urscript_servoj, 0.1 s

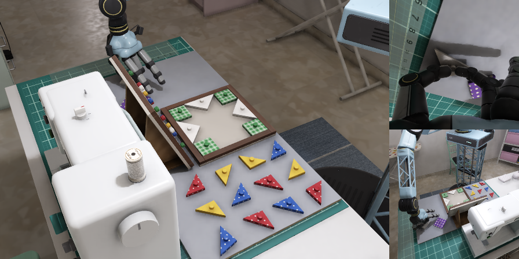R joints 6 85 40 65 -54 52 -134, 824 207 37, -8 0 -100, -100 6 8, 6, tips 0 -18 158, 30 121 159, 0 11 160, -30 121 161. Torso joints 672. Camera 7 1019 863, 41 -60 -69, -84 -55 -2
servoj([0.1007, 1.4851, 0.6995, 1.1317, -0.9433, 0.9130, -2.3449])
rq_move(246)
set_thumb([0.000, -0.018, 0.158])
set_index([0.030, 0.121, 0.159])
set_middle([0.000, 0.011, 0.160])
set_ring([-0.030, 0.121, 0.161])
set_torso([0.672])

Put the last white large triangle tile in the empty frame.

servoj([0.1020, 1.4798, 0.7005, 1.1362, -0.9419, 0.9146, -2.3441])
rq_move(255)
set_thumb([0.000, -0.015, 0.157])
set_index([0.030, 0.115, 0.165])
set_middle([0.000, 0.008, 0.158])
set_ring([-0.030, 0.114, 0.165])
